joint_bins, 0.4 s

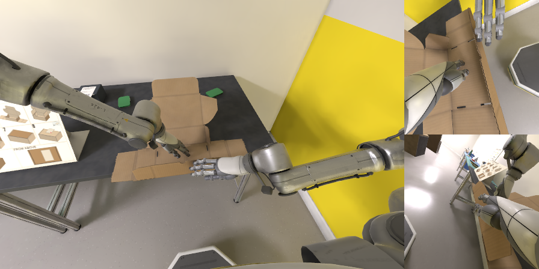R joints 46 71 -92 141 15 -27 40, 389 -119 880, 6 16 -98, 33 93 17, 40, tips 30 104 101, 29 155 104, 5 166 110, -16 158 102. L joints 97 43 -117 120 74 -40 31, 512 88 892, -14 42 -90, -31 84 44, 40, tips 30 -105 101, 29 -155 104, 1 -165 110, -19 -156 106. Torso joints 753. Base. Camera 131 -14 1450, 66 -10 -74, -15 -99 0

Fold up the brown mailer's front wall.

161 118 113 112 164 124 117 98 128 128 128 128 128 128 128 128 128 126 128 128 128 128 128 128 128 128 128 60 128 128 128 128 128 128 130 127 127 128 128 128 128 128 128 128
